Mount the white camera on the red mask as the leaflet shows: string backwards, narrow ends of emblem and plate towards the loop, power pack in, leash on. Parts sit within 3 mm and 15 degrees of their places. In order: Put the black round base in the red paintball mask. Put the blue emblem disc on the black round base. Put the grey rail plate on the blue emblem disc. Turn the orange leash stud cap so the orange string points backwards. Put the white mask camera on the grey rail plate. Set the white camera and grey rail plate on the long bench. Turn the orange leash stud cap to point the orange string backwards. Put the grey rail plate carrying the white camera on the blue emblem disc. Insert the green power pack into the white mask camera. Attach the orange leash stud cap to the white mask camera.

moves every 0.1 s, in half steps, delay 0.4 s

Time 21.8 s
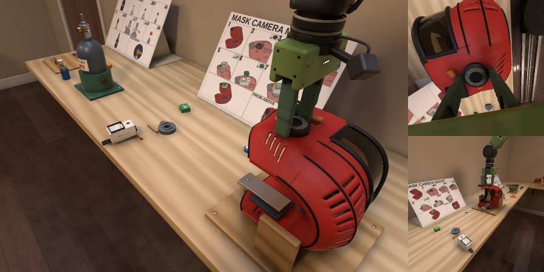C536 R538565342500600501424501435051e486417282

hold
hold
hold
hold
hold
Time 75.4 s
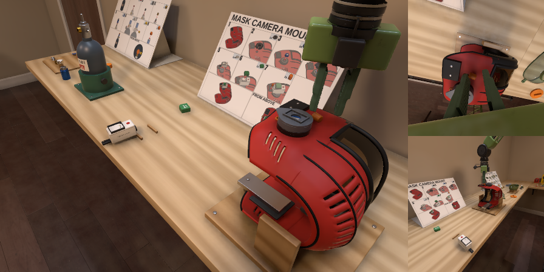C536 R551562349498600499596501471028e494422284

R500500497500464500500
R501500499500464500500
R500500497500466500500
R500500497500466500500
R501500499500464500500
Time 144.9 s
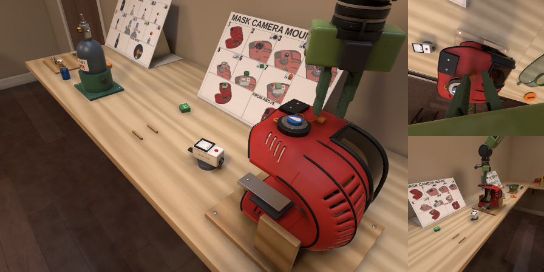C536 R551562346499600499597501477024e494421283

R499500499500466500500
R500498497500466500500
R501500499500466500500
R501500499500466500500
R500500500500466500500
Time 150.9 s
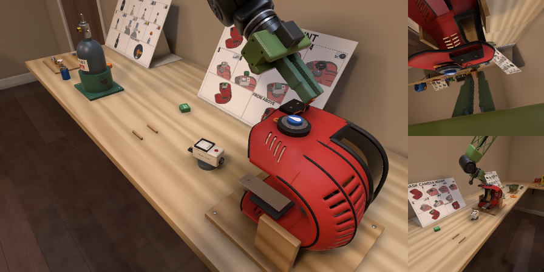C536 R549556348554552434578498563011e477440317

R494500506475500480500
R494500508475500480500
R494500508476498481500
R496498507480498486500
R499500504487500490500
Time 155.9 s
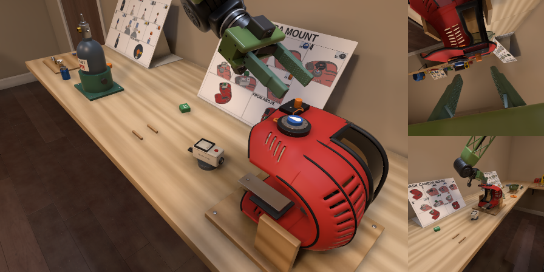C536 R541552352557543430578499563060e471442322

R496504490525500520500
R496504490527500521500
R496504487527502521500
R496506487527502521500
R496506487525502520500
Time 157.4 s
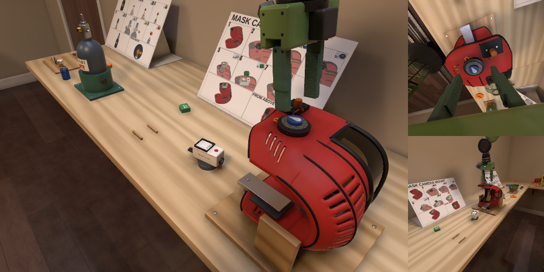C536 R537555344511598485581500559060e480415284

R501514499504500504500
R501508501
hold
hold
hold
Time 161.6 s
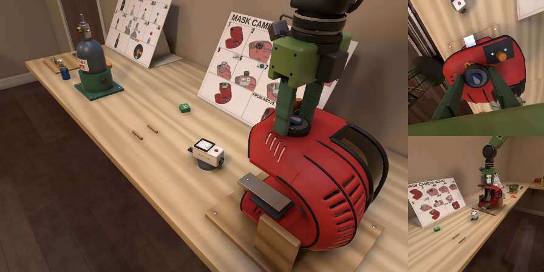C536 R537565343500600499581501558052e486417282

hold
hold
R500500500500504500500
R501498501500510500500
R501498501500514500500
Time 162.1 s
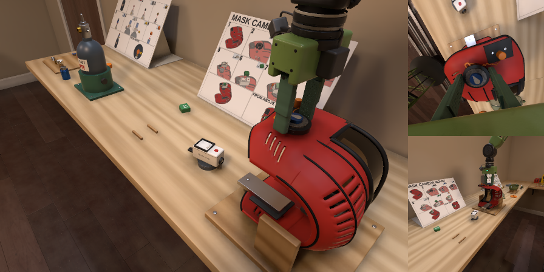C536 R537563342500600499581501558052e486416282

R501500501500518500500
R501500501500518500500
R501500501500518500500
R500500500500516500500
R500500500500512500500
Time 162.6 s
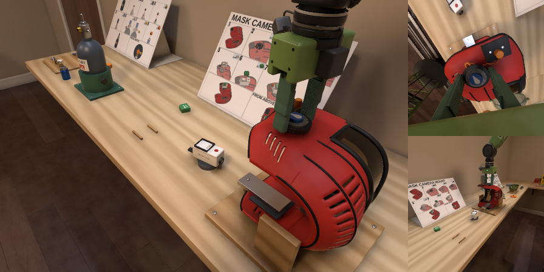C536 R537563343500600499586501551052e486416282

hold
R500500500500502500500
hold
hold
hold
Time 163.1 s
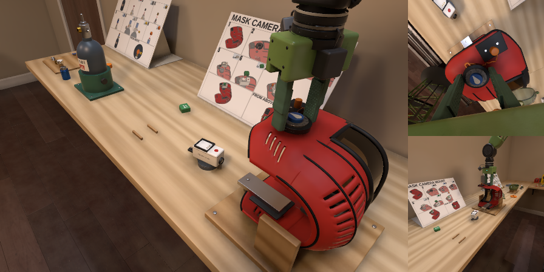C536 R537563343499600499592501539052e486417282

R500502500
R500504500
R500504500
R500504500
R500506500
R500506500
R500506500
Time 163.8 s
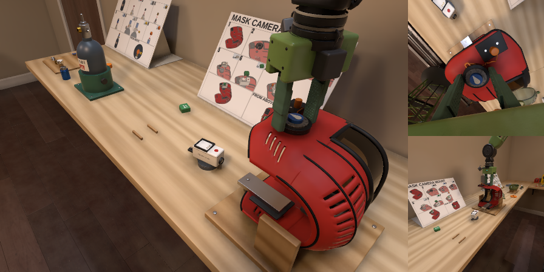C536 R537564343499600499592501538052e486417282

R500508500
hold
R500510500
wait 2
R500508500
R500504500
R500502500
R500500500
R500498500
R500496500
hold
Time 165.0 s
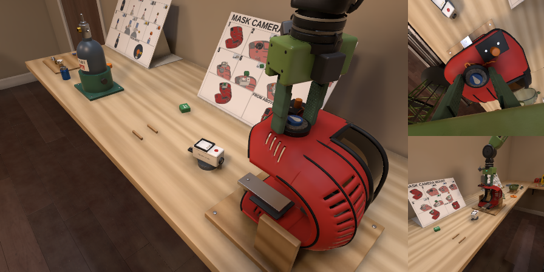C536 R537565343499600499592501538052e487417282

hold
R500498500
hold
R500500500
hold
hold
R500500500500500500514
R500500500500500500505
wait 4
R500498500
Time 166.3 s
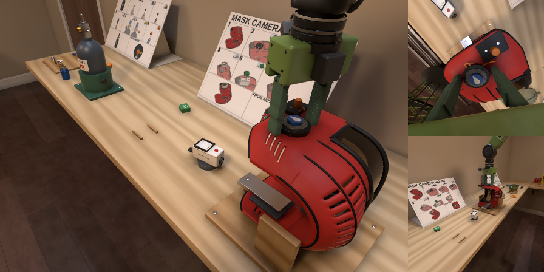C536 R537565343499600499592501538057e487417282

R499492501
R499488501
R500486500
R500488500
hold
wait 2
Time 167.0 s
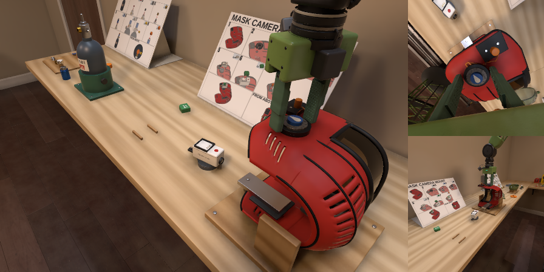C536 R537563343499600499592501538057e486416282

R500500500500500500473
hold
hold
hold
hold
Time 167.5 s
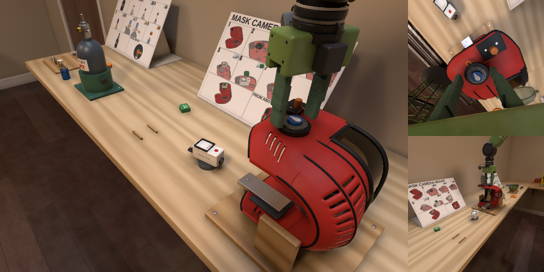C536 R537562343499600499592501538057e485416281

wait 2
R501502499
R501504499
R500506500
R500506500
R500504500
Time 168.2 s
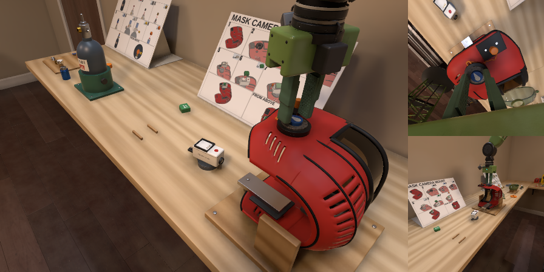C536 R537562343499600499592501538030e485416281

R501502501
hold
hold
hold
R500500500500500500470
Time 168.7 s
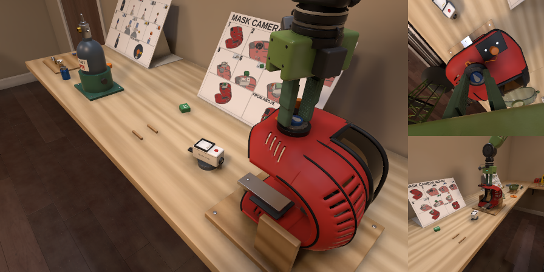C536 R537563343499600499592501538030e486416282

hold
hold
hold
hold
hold
hold
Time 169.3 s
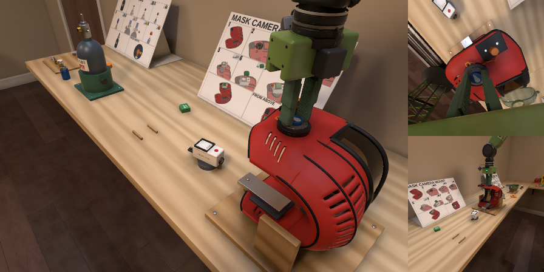C536 R537563343499600499592501538023e486417282

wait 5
R501502501
R501504501
R500506500
R500508500
hold
hold
R500506500
R500504500
R500502500
R500500500
R500498500
R500496500
hold
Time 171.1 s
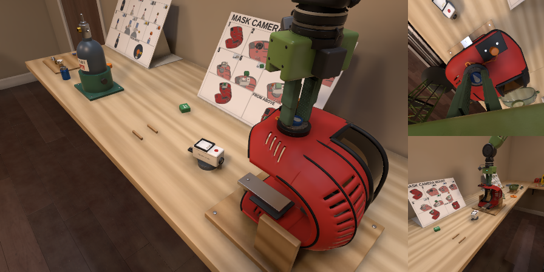C536 R537563343499600499592501538022e486417282

hold
R500500500
R500504500
hold
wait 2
R501500501500500500514
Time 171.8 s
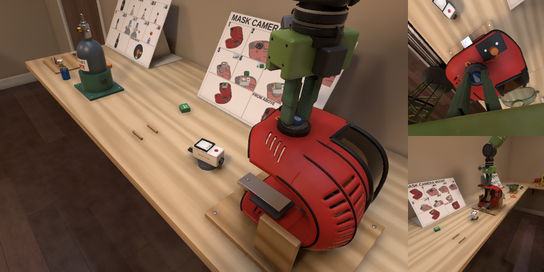C536 R537563343499600499592501538022e486416282

R501500501500500500508
hold
hold
hold
hold
R500498500
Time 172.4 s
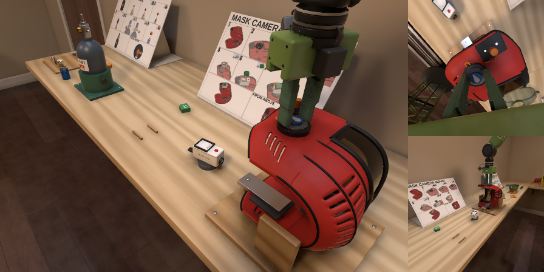C536 R537563343499600499592501538030e486417282

R501492499
R501484499
R499476499
R499480499
R500490500
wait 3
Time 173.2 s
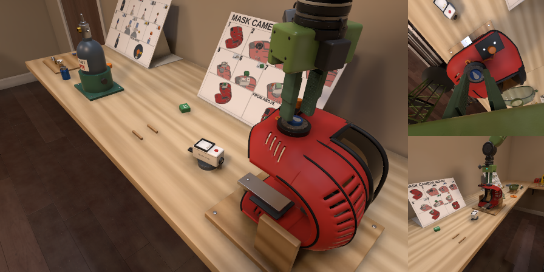C536 R537560343499600499592501538030e485415280

R497498503500506500532
R493494507500514500500
R489490511500522500500
R487486515500528500500
R484484515500532500500
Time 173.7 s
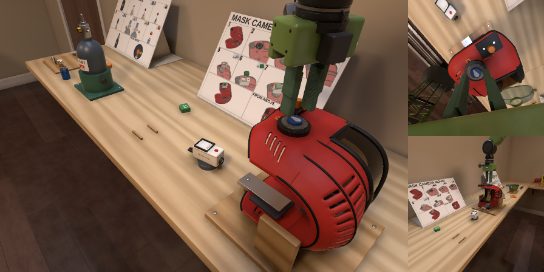C536 R537558343499600499593501538030e484414280

R481486518500534500500
R483486520500534500500
R483486520500534500500
R483488520500534500500
R481492521500534500500
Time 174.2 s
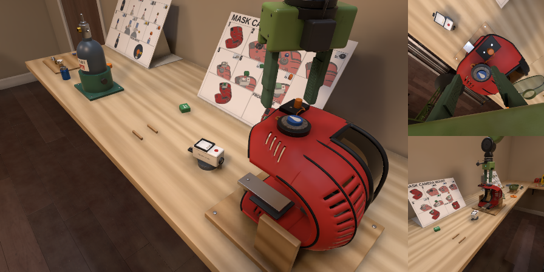C536 R534555347499600499599501513062e482413280

R480496522500534500500
R480500522500534500500
R480504525500536500500
R479504527500534500500
R476504527500534500500
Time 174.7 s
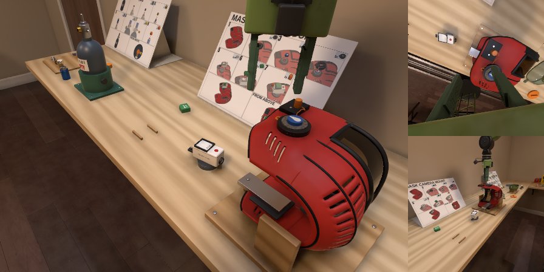C536 R529552353499600499598501480062e478413282

R477506525500534500500
R479506527501534501500
R479504527501534501500
R477506525500534500500
R477508525500534500500
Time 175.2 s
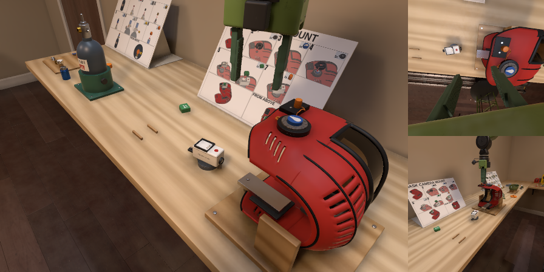C536 R523553360499600499586500449062e475414286

R477506525500534500500
R477504525500534500500
R476502527500534500500
R479504527500534500500
R480508525500534500500
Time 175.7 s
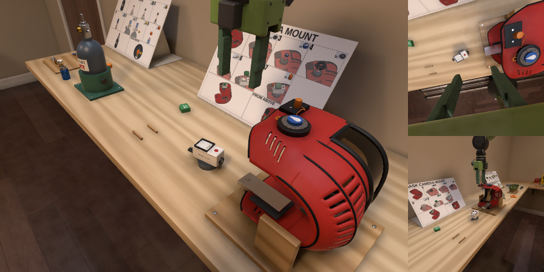C536 R517555367499600500564501423062e472416291

R480512522500534500500
R483520520500534500500
R487528515500534500500
R491536511501534499500
R491542508501534499500
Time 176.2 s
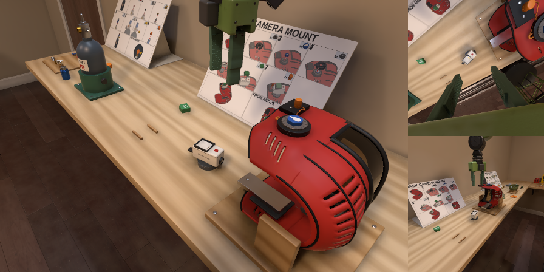C536 R511556374499600500535500406062e469418295

R494546508501534501500
R497548508501534501500
R497546506500534500500
R494548506500534500500
R494550508500534500500
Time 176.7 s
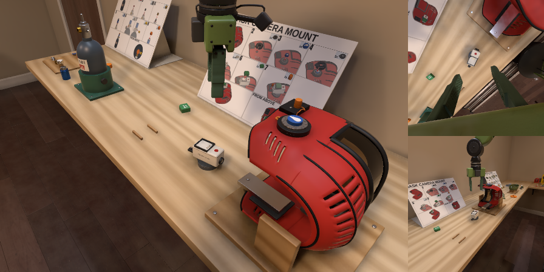C536 R508566377499600501503501400062e469422301

R494546506500534500500
R494548506500534500500
R494552506500532500500
R494558506500528500500
R496564504500522500500
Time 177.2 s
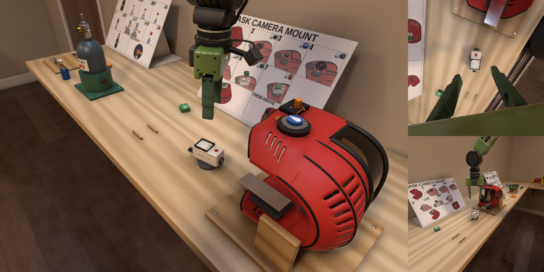C536 R507579379499600501470501405062e471429309

R497568503501518499500
R499570501501514499500
R499570501500508500500
R499566501
R500554500
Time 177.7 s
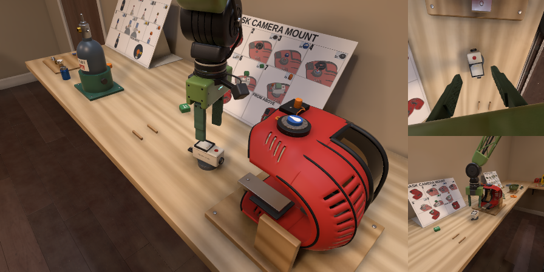C536 R505595380499600501445500416062e474438317

R500538500
R500520500
hold
hold
hold
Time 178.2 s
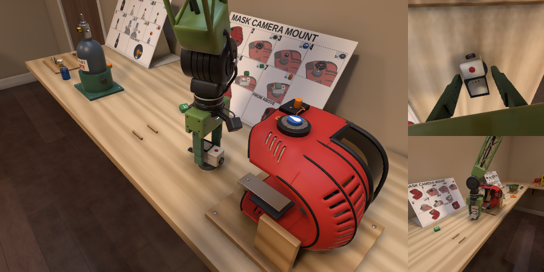C536 R505612380500600501441501419062e478450325

hold
R501504499
R503510497
R503512497
R501510499
R500510500
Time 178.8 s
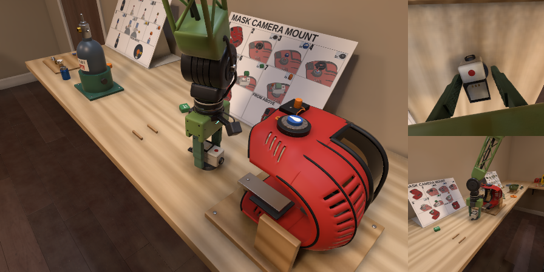C536 R505614381500600501441501419062e478452327

R500508500
hold
hold
R500500500500500500460
R500500500500500500460
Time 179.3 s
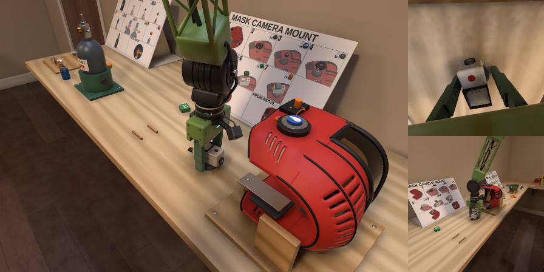C536 R506617380500600501441501419062e479453327

R500500500500500500460
R500500500500500500490
R500500500500500500490
R500500500500500500490
hold
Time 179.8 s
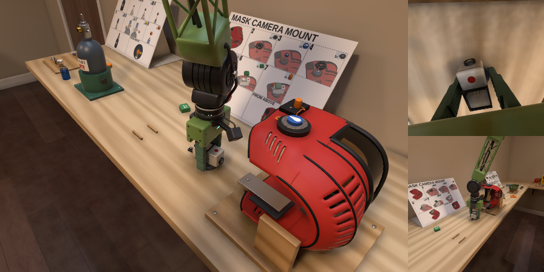C536 R506617380500600501441501419052e479454328

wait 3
R501484499500502500500
R501464499
R500440500500502500500
R500424500500504500500
R501416499500504500500
R503414500500504500500
R503414500499504501500
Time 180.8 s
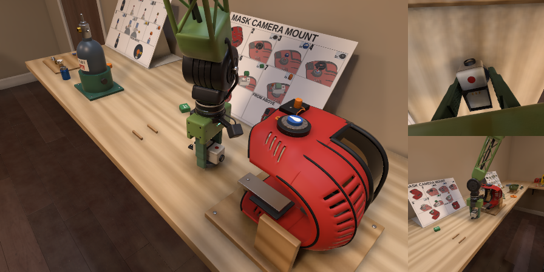C536 R506613380500600501440501420051e479451326

R500412497499504501500
R499410499500504500500
R499410499500504500500
R501412499500504500500
R507416496500504500500
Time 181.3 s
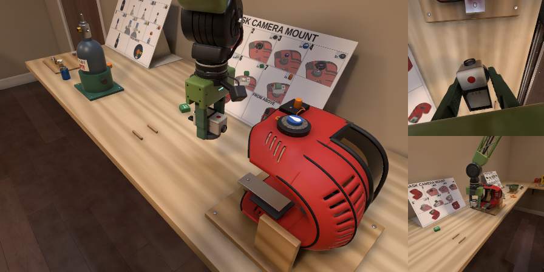C536 R506591380500600501437501422051e474437315

R517424486500506500500
R529434472500508500500
R537444455500510500500
R542454445500510500500
R547472440499508501500
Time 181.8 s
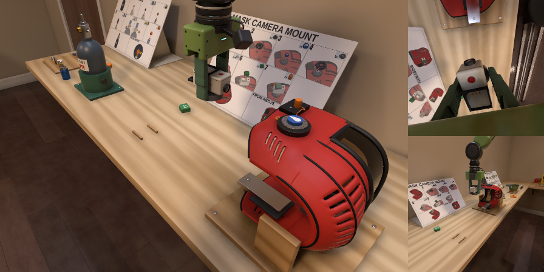C536 R507566379500600502434501424051e468424303

R551486438497506500500
R556494437499506499500
R556498437
R556500437500504500500
R553502440500506500500
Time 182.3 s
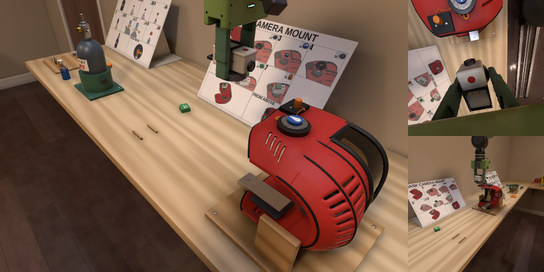C536 R517552367499600502428501430051e471415290

R544512445500506500500
R536524456
R524530473
R510526485
R504516493
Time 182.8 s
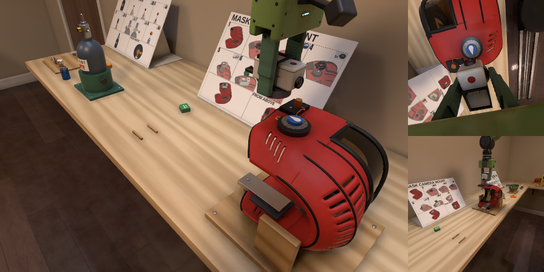C536 R532552349500600502425501434051e479412280

hold
hold
hold
R500502500
R501506499
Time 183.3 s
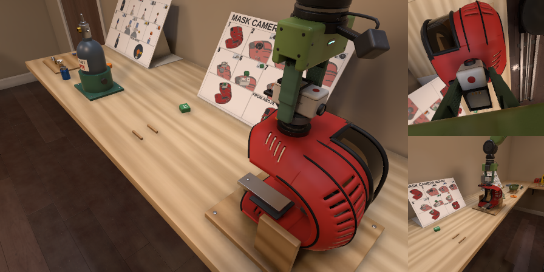C536 R538558342500600501424501435051e484414279

R504508499
R503508500
R501506501
R500506500
hold
hold
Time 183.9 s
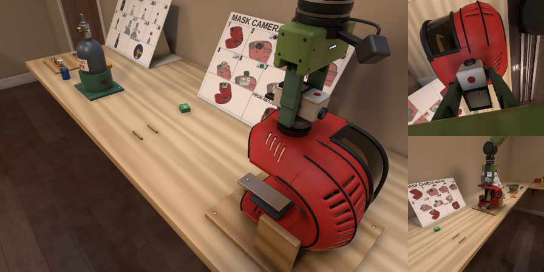C536 R538560342500600501424501435051e485415279

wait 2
R500500500
R500502500
R500504500
R500504500
R500502500
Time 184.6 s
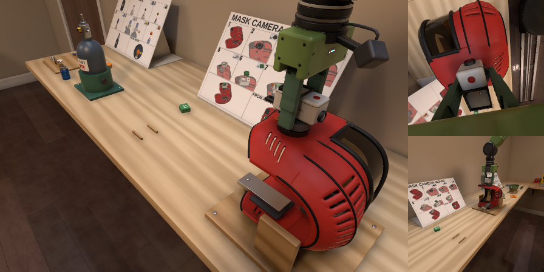C536 R538561342500600501424501435051e485415280

R500504500
R501506501
R501508501
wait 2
R500506500
R500504500
